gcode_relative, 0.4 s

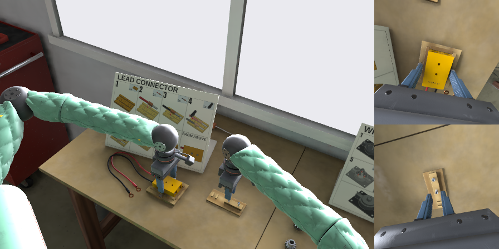R 571 -421 920, 0 0 -100, -95 32 0, 22. L 585 -199 904, -1 -2 -100, -95 33 0, 67. Base. Camera -182 -423 1858, 74 15 -65, 21 -98 1

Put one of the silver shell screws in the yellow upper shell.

T1 G91 G1 X-0.5 Y-0.7 Z-13.7
T2 G91 G1 X2.2 Y7.7 Z39.2 A-2.4 B0.8 C4.3 S67.5
